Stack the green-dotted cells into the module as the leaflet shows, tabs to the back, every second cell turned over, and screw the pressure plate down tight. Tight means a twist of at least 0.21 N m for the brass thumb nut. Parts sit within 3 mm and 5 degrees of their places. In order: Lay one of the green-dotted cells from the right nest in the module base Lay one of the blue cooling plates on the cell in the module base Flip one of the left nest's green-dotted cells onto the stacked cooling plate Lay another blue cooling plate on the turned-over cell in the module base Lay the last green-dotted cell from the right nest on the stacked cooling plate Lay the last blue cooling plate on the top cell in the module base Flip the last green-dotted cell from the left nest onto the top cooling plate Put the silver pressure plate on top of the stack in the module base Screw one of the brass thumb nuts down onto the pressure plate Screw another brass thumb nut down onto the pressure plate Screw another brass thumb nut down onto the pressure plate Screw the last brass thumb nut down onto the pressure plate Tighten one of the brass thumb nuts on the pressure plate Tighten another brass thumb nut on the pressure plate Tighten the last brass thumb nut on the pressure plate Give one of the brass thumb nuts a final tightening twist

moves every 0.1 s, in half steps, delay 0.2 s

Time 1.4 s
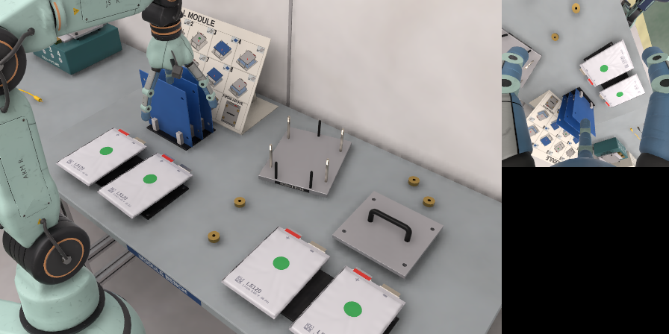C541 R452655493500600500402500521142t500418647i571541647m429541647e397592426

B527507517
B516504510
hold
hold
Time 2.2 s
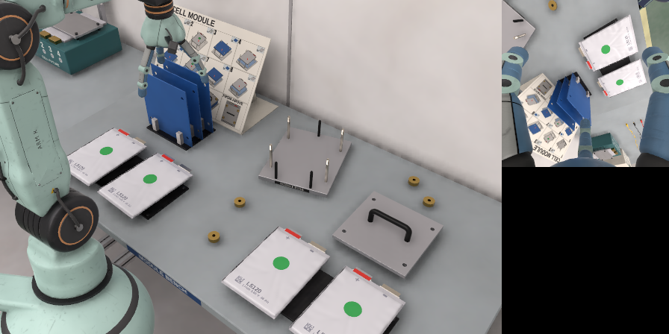C541 R448655508500600500401500516142t500418647i571541647m429541647e396592438

hold
hold
Rt500497498i503502498m497502498
Rt500488493i511506494m489506494
Rt500479486i519511487m481511487
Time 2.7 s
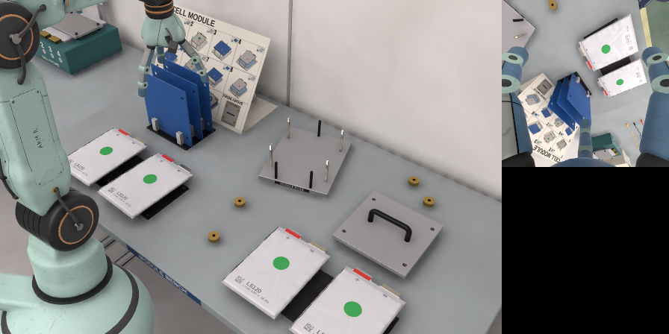C541 R448655509500600500401500516142t500418647i571541647m429541647e396592439

Rt500476483i521512484m479512484
Rt500483487
Rt500493493i509505492m491505492
hold
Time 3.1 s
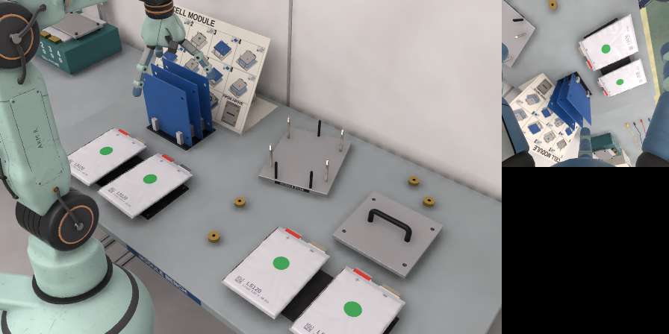C541 R448655509500600500401500516142t500398634i587550636m413550636e396592439

Rt500500499
hold
R506510501500514500500
R517524504500530500500
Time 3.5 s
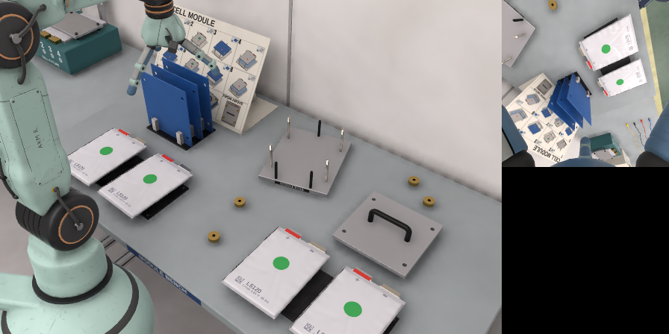C541 R448655509500600500401500516142t500391627i596555629m404555629e396592439

R525536506498544500500
R530544510498556500500
R532548511498560500500
R534548509500562500500
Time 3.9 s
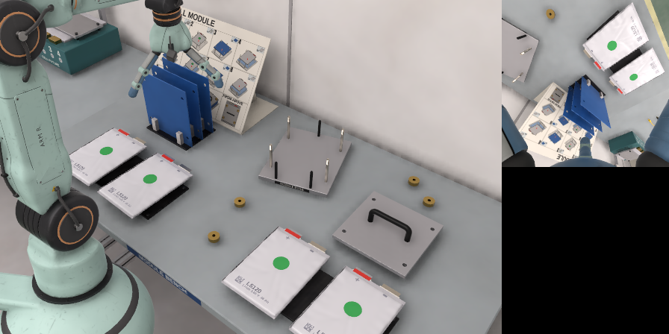C541 R453663510499600499412500547142t500391627i596555629m404555629e399592443

R534550509500562500500
R534552509498564500500
R534550509498564498500
R534550509500562498500
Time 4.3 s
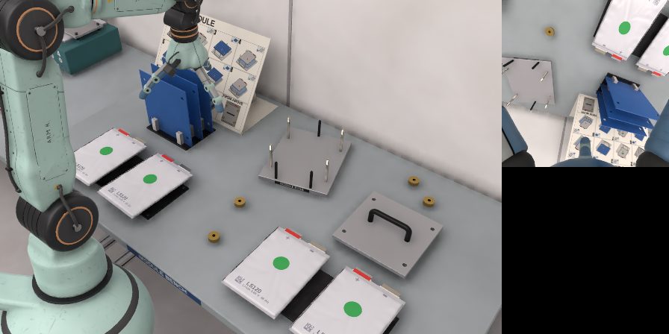C541 R460674512498600498444500583142t500391627i596555629m404555629e405594449

R533552507500562498500
R533552507500564498500
R534552509502564498500
R534552509502562498500
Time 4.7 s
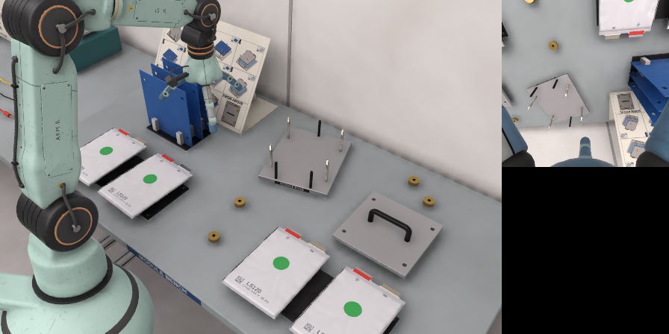C541 R468685514498600498489502599142t500391627i596555629m404555629e411596456

R535552507500564498500
R535550507500564498500
R534548509502560498500
R529544508502554498500
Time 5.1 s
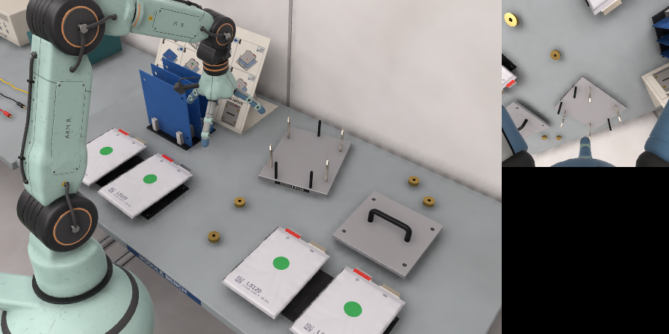C541 R476697516499600499537502593142t500391627i596555629m404555629e418599462

R521534507502540498500
R515522504502524498500
R506510501500512498500
hold
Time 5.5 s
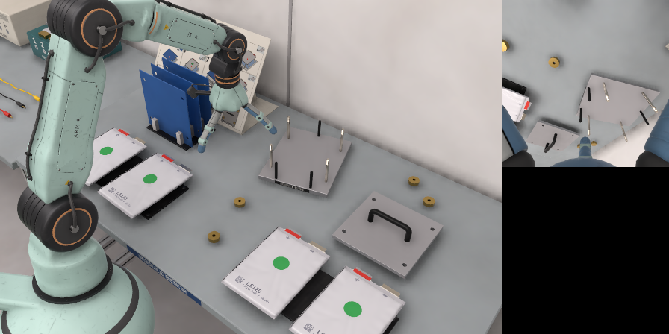C541 R481705517499600500564500577142t500391627i596555629m404555629e423602466

hold
R500500470496490486500t500504504i496498503m504498503
R501502437492478473500t500512510i488494508m512493508
R497502413488466461500t500512510i489494508m511494508
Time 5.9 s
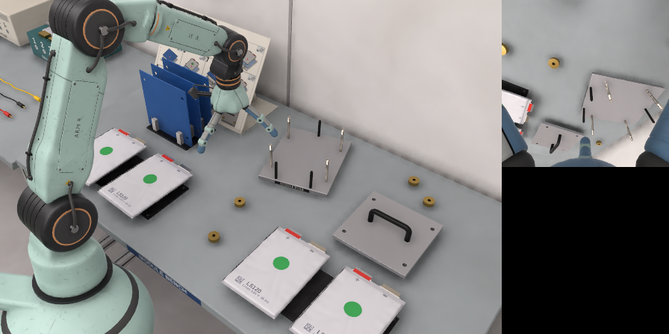C541 R481705514504600498563499577142t500392628i595555629m405555629e422601464

R497504399485456454500t500514510i490494507m510494507
R500508395491454453500t500512508i491495507m509495507
R509514398500458458500t500511507i489493508m511494508
R530518406511476466500t500509506i490494508m510494508
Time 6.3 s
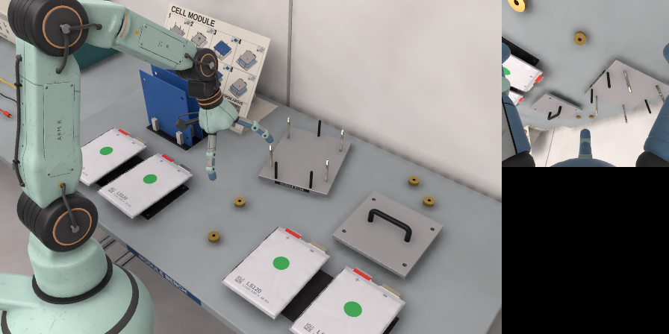C541 R482706494536593497536489593142t500408640i582548638m418547638e408594451

R552518417524496474500t500508504i490494506m510494506
R576516428536510481500t500507502i490494503m511494503
R591514432542518486500t500507500i489494501m511494501
R592510424540518486500t500505500i489494500m511494500
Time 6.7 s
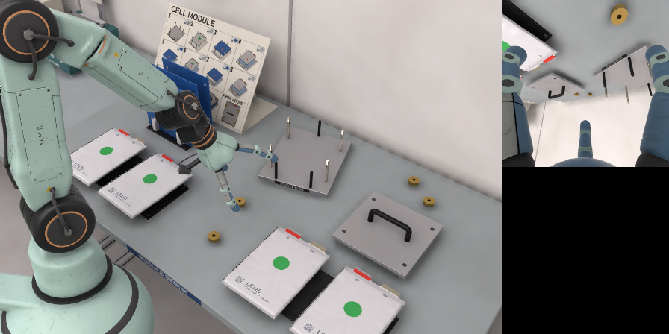C541 R491709478553584513524471593142t500418646i572541646m428541646e403593446

R584508411534510485500t500504500i490494500m510494500
R557508396526498486500t500509500i490494500m510494500
R529510384523488491500t500510500i490494500m510494500
R497514383521486495500t500509500i490494500m510494500
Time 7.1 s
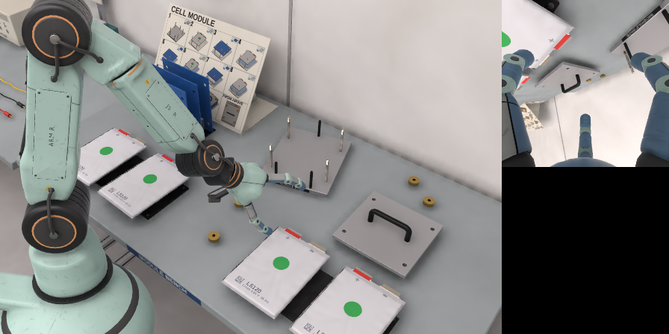C541 R510712458562571532526442578120t500427647i557533647m444532647e422596445

R468518383522486501500t500508500i490494500m510494500
R445518393527490506500t500508500i490494500m510494500
R428522400532494509500t500509500i490494500m510494500
R420528409534498511500t500509500i489494500m511494500
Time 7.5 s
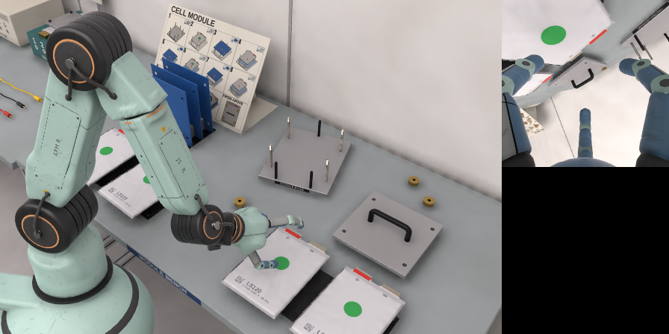C541 R504715434558563551518429568093t500439647i545526647m455525647e436599428

R418532415536504513500t500510500i489494500m511494500
R434536423534508513500t500509500i489494500m511494500
R451540430528510512500t500510500i489494500m511494500
R474536445517510508500t500512500i489494500m511494500
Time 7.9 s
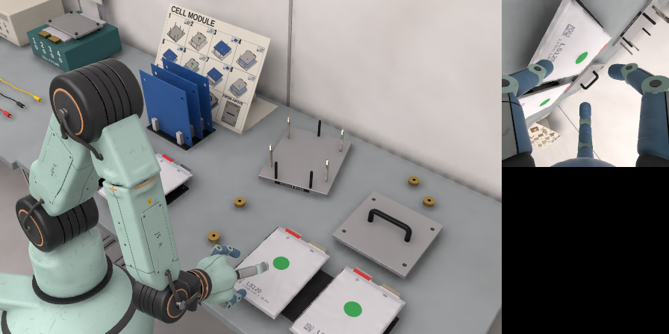C541 R488720418555553564524416549070t500449647i534519647m466519647e440604408

R491524465509508505500t500512500i495497500m505497500
R498512484t500512500i495497500m505497500
Rt500512500
Rt500502499i496498499m504498499
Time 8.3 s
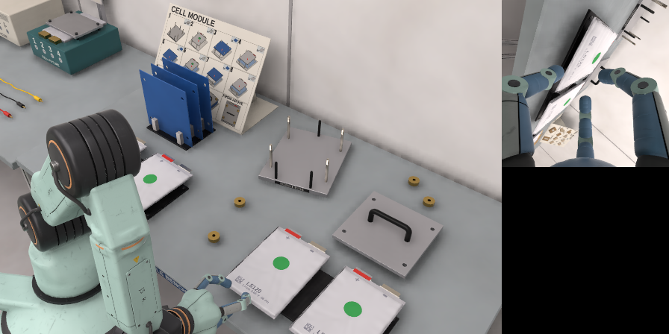C541 R483726407557548567531412536044t500465647i523514647m477513647e442613388

Rt500509497i487492494m513492494
R502502502t500503499i497498499m503498499
R505514505t500511498i490494496m509495496
R510530511t500500502i507504503m493504503
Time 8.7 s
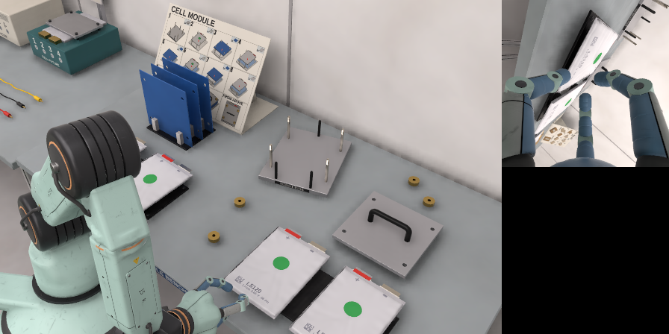C541 R483727407557548567531412536026t500473645i516509644m485509644e441613388

R517538516t500500501i502501501m498501501
R519538517500498500500t500498502i508505503m493504503
R520530523
R522520527
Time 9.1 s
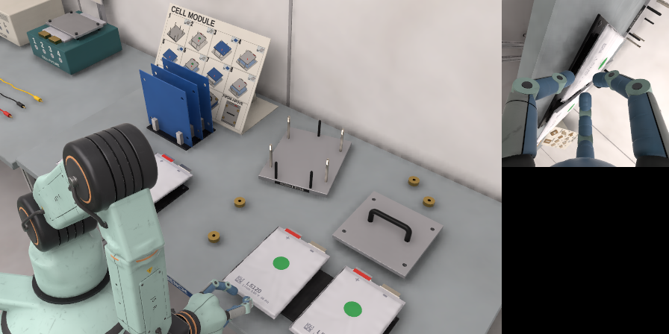C541 R486734411556548567531412536027t500475646i518510645m482510645e449619386

R525512529
R525506531m499501500
R525502531
R523500529
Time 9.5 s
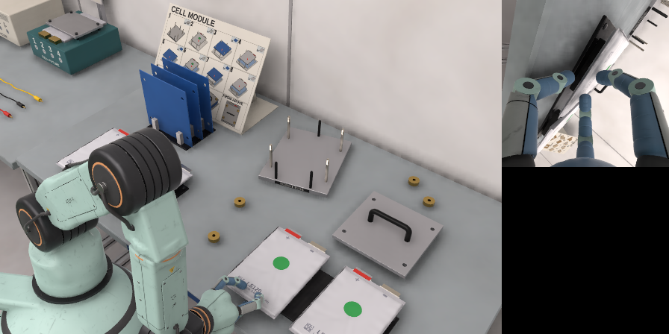C541 R492737417556548568531412537032t500476647i521512647m480512647e455622391

R517500522
R512500512
R507498505
hold
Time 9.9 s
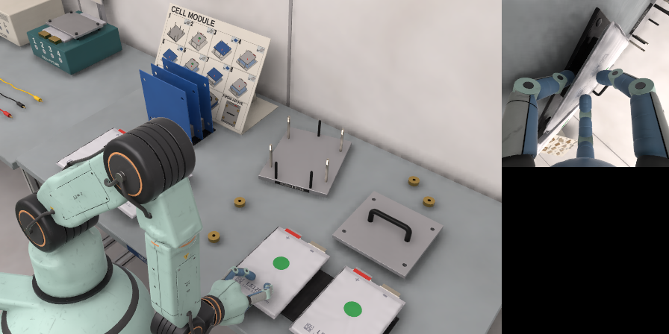C541 R496737422556548567531412537033t500476647i521512647m479512646e459622396

hold
hold
Rt500506500i496497500m504497500
hold
Rt500506500i496497500
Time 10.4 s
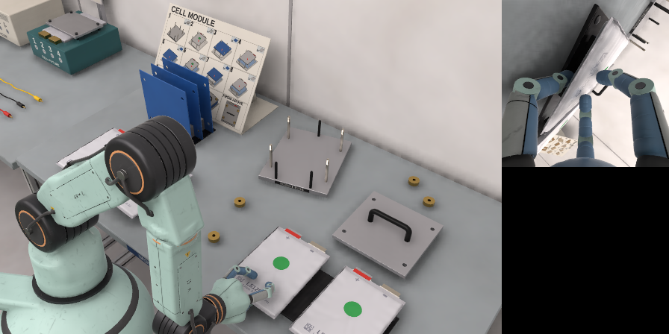C541 R496737422556548567531412537031t500477647i521512647m480512646e459622396

Rt500501500i495497500m504497500
Ri495497500m505497500
Ri495496499
Rt500501499i494495499m505496499
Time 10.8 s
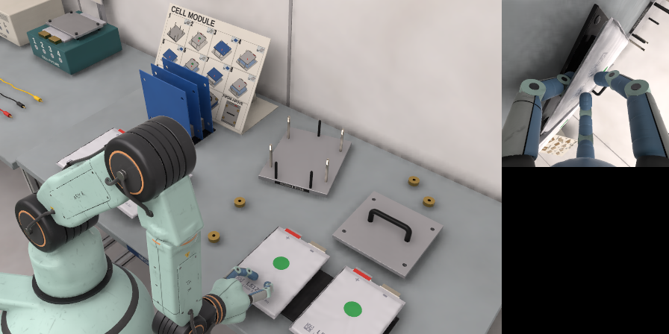C541 R496737422556548567531412536024t500480647i517511648m483511647e459622396

Ri494495499m506495499
hold
R500500500504500497500i494494499m506495499
R498496500511500490500i494494499m506494499
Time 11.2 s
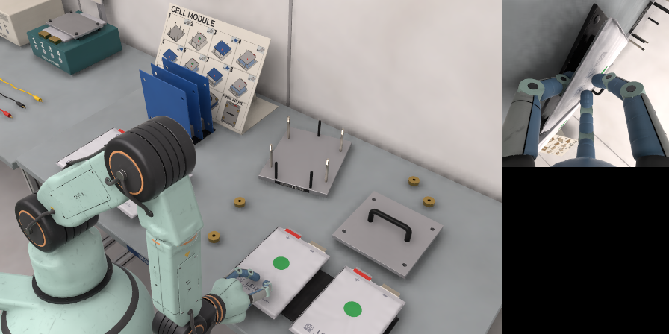C541 R496737422556547568531412536020t500479647i513510648m487510648e459622396

R498490498518500485500i494494499m505494499
R498484498523500480500i494495499m505495499
R500478498529500475500t500506498i494496497m505497497
R500476498531500475500t500516493i484491488m516491489
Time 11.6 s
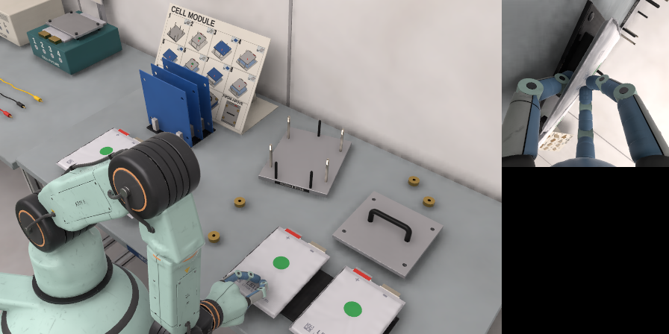C541 R496734422561532573521405525010t500477648i507504647m493504647e461628389

R500472498529500475500t500525487i475486478m525487479
R500464500527500478500t500527485i473485475m528486476
R501452504523500480500
R505438509518500485500t500524487i473485476
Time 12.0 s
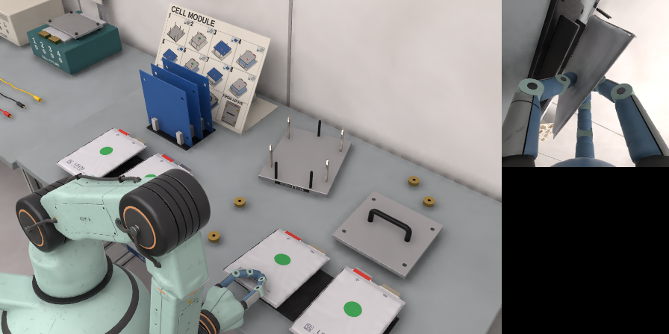C541 R496727422564505577503400504004t500481646i505502646m494502646e464638382

R515424520513500490500
R525418531
R535426541503498495500
R547440556504496497500
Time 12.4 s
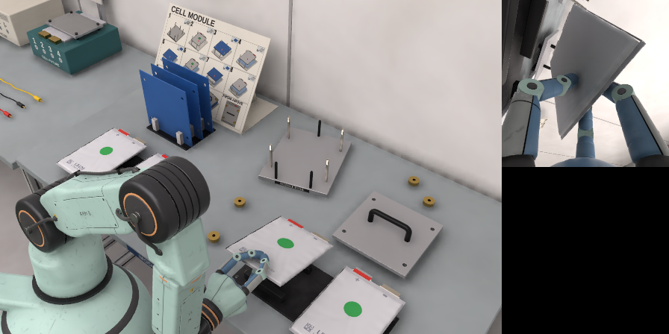C541 R499712426564495577497400496004t500482645i505503646m495503646e462629390

R559456568504494497500
R566472577504492497500
R569484585504492497500
R568490589504492497500
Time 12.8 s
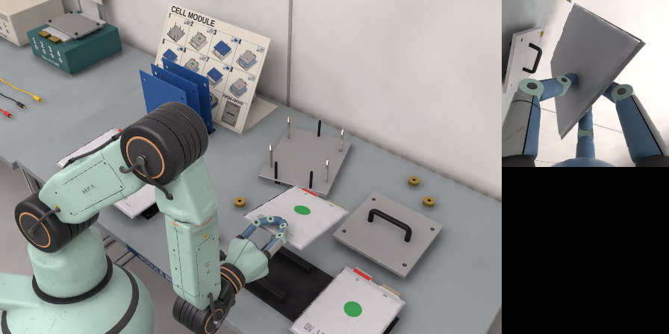C541 R512702440560495580497400496004t500482645i505503646m495503646e464621409

R560494592502490498500
R553496597502490498500
R541496601504490497500
R532496606502492498500
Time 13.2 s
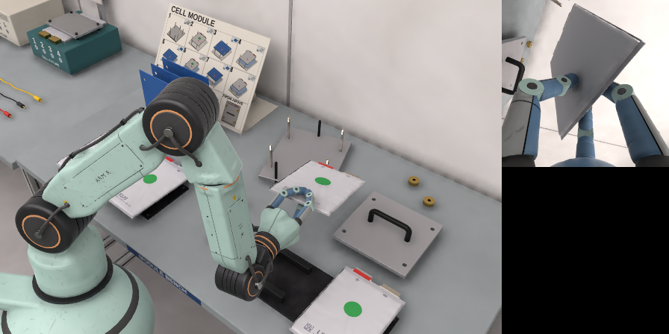C541 R525701461554494584497400495004t500482645i505503646m495503646e468622426

R521498610502492500500
R506498610502490500500
R498498609502490498500
R494500608504492497500
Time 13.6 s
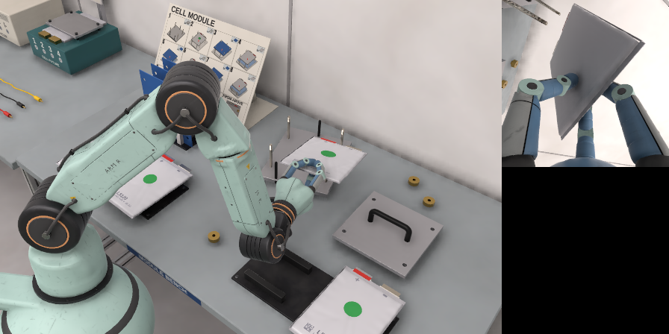C541 R530700485547495588498400495004t500482645i505503646m495503646e468624441

R489502603504492497500
R486504593502494498500
R486504579502496500500
R486504567
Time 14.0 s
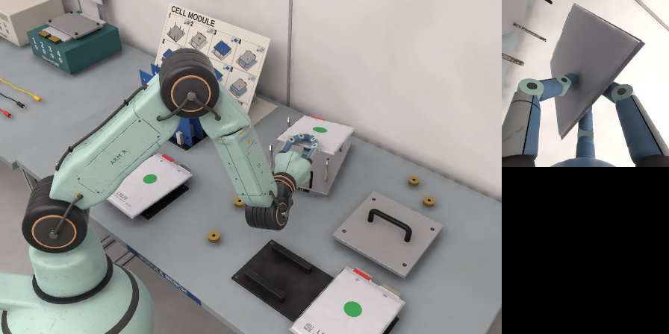C541 R528701506542494591498400494004t500482645i505503646m495503646e467625452

R489502546502498498500
R492502527
R494500513
hold
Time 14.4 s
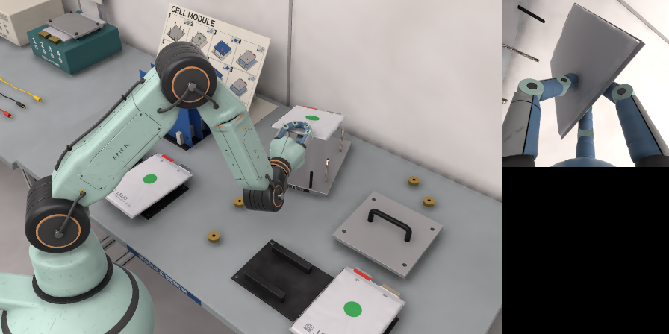C541 R525702519540495591498400495004t500482645i505503646m495503646e464626461

hold
R500496500506500497500
hold
hold
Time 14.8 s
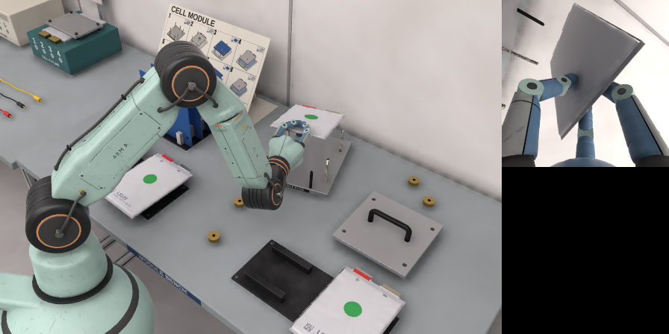C541 R525702520540494591497400494004t500482645i505503646m495503646e464627462

R500506500
R498514500502500500500
R498518500
R498522500
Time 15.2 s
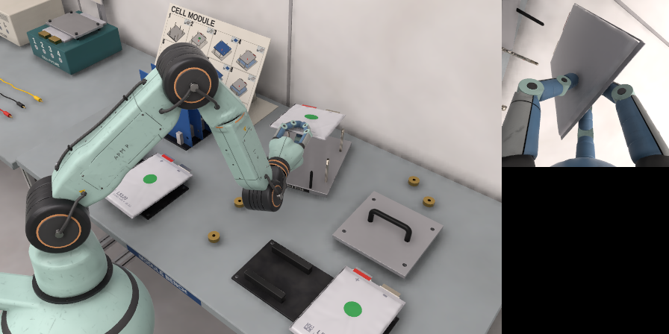C541 R525704520540494591498400494004t500482645i505503646m495503646e465628462

R500524498
R500526498
R500532500
R500534500
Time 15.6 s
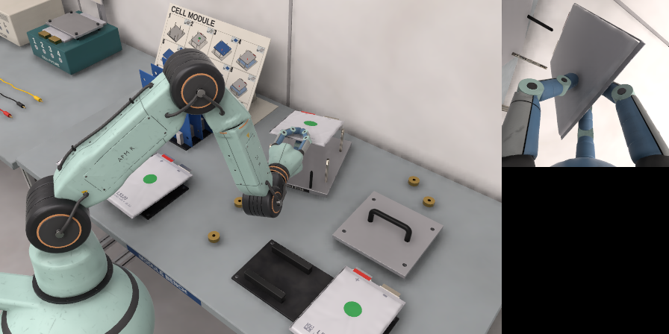C541 R525710520540494591498400494004t500482645i505503646m495503646e468633463

R500536500502500500500
R500536500
R500534500500500500500
R498532498498502500500
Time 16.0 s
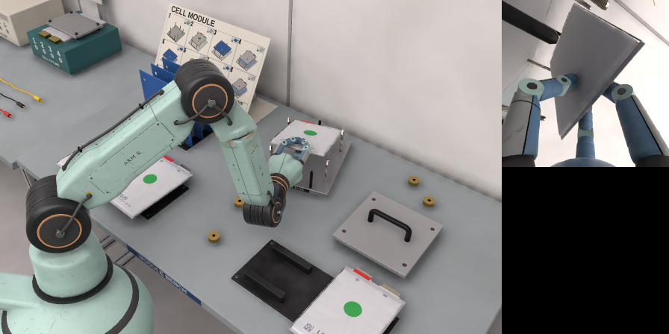C541 R525717520540495591498400495004t500481645i505503646m495503646e471638464

R498528498496502501500
R498528500494500503500
R500526500491500505500
R500524500485500506500
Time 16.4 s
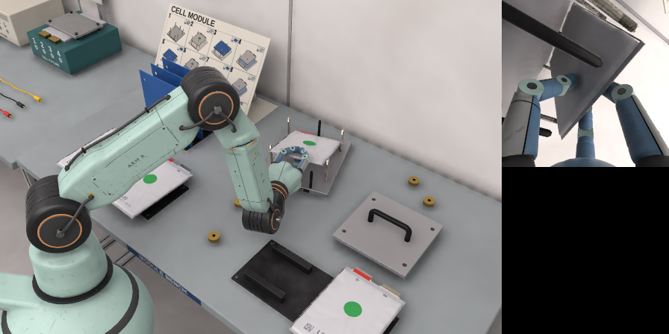C541 R525726520541500591500400500004t500482645i505503646m495503646e474643465

R500522502475500510500
R500520502470500515500
R500520500470500515500
R500520500472500512500
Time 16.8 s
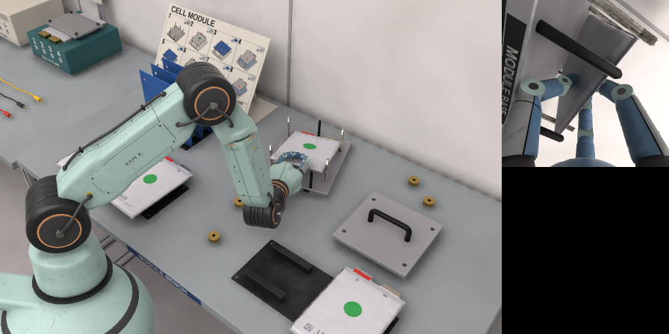C541 R525730520540518590508402517004t500482646i505503646m495503645e471637465

R498518500477500509500
R498516498487500506500
R498512498495500505500t500525485
R500508500498500502500
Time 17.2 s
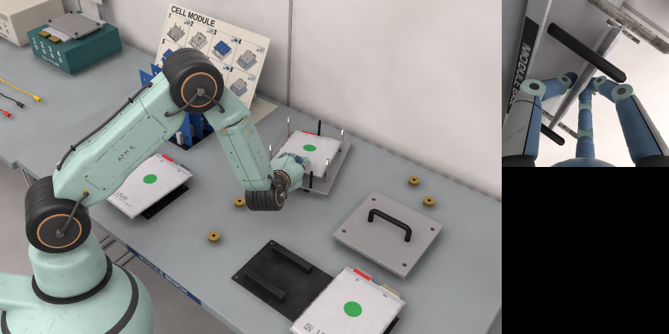C541 R525733520538535585514406532004t500480647i504503645m495503645e467631465

hold
hold
R500510500498500500500t500524487i476486480m524487481
Rt500516492i489494490m511494491
Rt500506497i505503499m496503499
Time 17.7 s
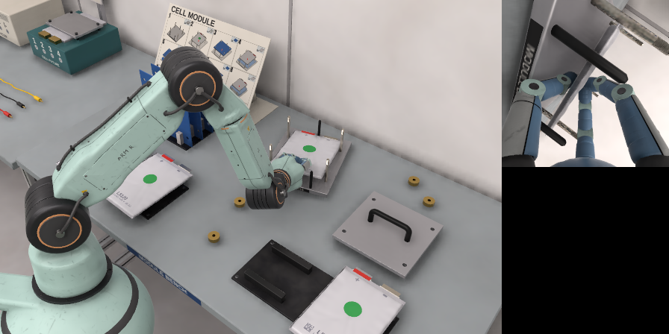C541 R525733520538537585515407534005t500480648i504503645m495503645e466631465

Rt500503499i511506502m490506502
hold
Rm492503502
R497504496498500502500
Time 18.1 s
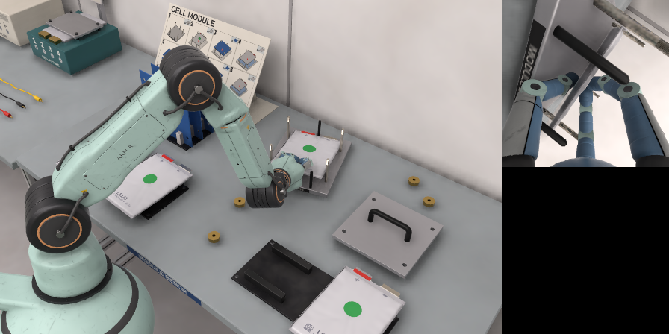C541 R525734520538538584516408535015t500482647i512507646m488507646e466631465

R494504489494500503500t500502498m499501500
R489502477490500503500
R485498468485500506500
R484496462483498509500
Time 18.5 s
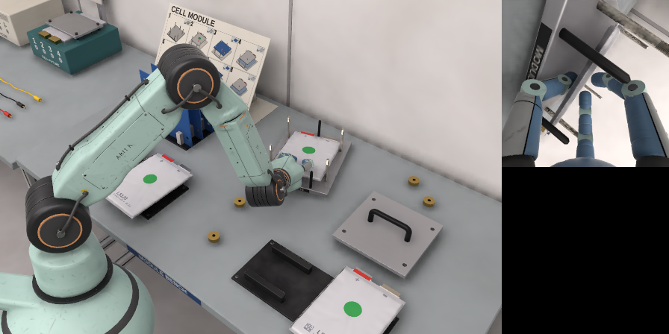C541 R524735518537544582518410540021t500480647i515509647m485509646e465628464

R481496456485500508500t500505498
R484496460489500506500
R488498472490500503500t500505498
R493500483t500500501
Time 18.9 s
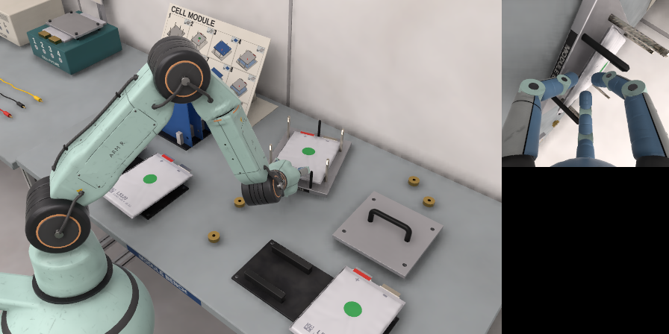C541 R520734509534554577523416549018t500484646i515509647m485509646e461622460

Rt500498501
hold
hold
R501506506
R504510512
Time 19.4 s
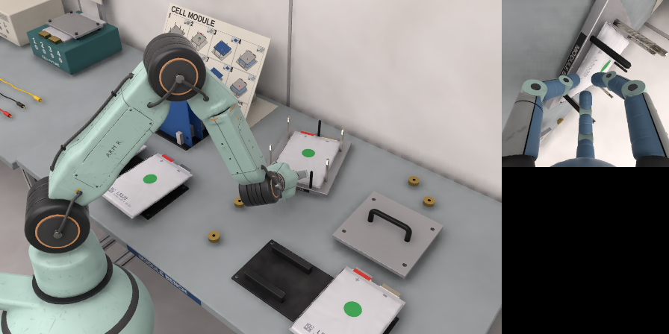C541 R519734507534556576523417551019t500483646i515509647m485509646e460621459

R506512515
R509510517
R508506515
R506502511
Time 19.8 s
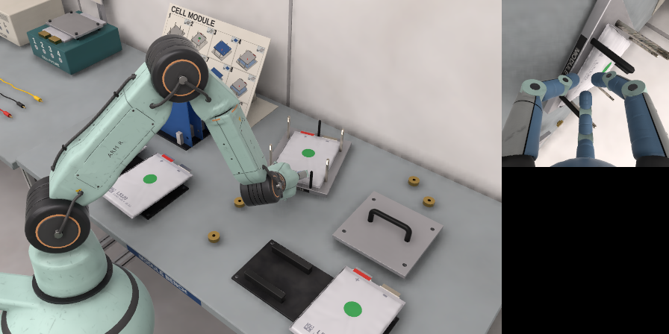C541 R520736509534556576523417551019t500483646i515509647m485509646e462623461

R503500510
R503500508
hold
hold
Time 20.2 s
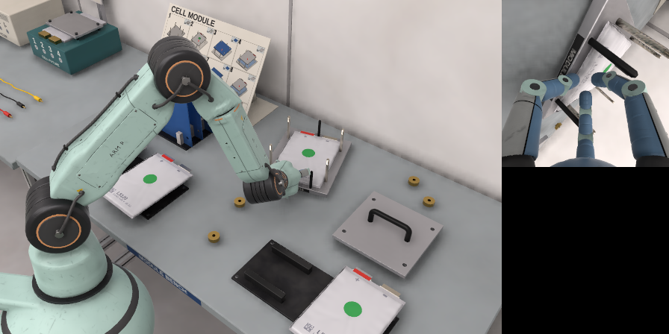C541 R521737511534556575523417551019t500483646i515509647m485509646e462624462

hold
R494492487
R488478472
R482458462
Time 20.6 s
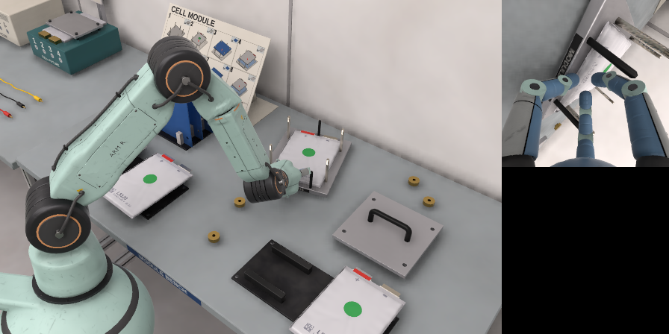C541 R521736511534556575523417551019t500482646i515509647m485509646e461623461

R482442460
R484434464
R487432470
R493446479
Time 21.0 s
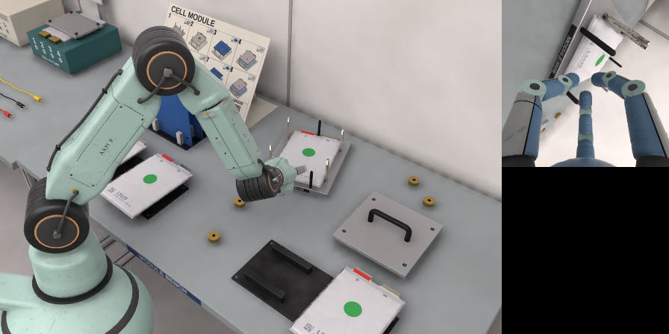C541 R517724503534556575523417551019t500483646i515509647m485509646e453614455

R496466488
R499484496
R500496500
hold
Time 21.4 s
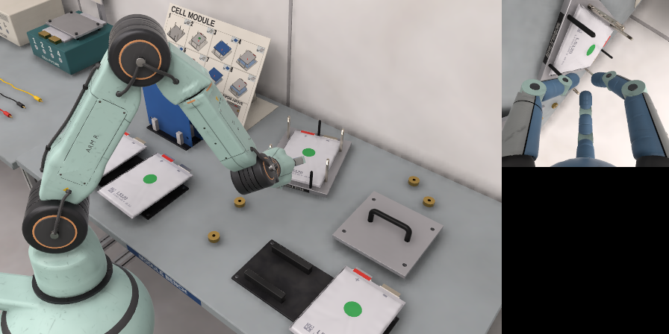C541 R516716499534556575523417551019t500483646i515509647m485509646e447608452

hold
R484478513487496484500t500497500i502501499m498501500
R465456525474490463500
R449436536464486451500t500498500i502501500
R442426543457482444500
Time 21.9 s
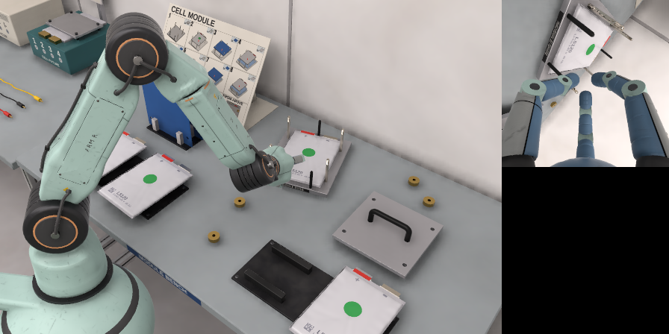C541 R514713501537558573514419557021t500481646i516509647m484510646e439604453

R438424548451474441500
R437426550449468443500
R439436550450462449500
R441448549449456455500
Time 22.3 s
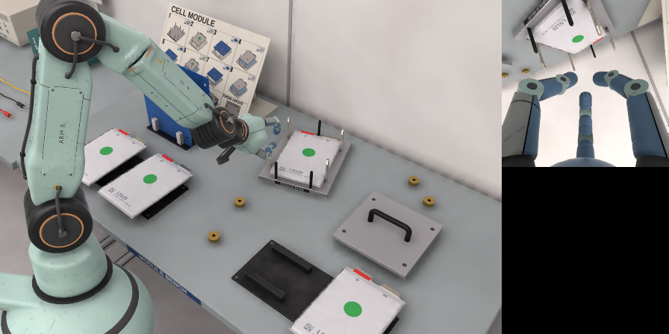C541 R502697511552561560472446579024t500480646i517510647m483510647e411594450

R441458549447452457500
R439466550447450459500
R437476552448448463500
R435484554448448465500
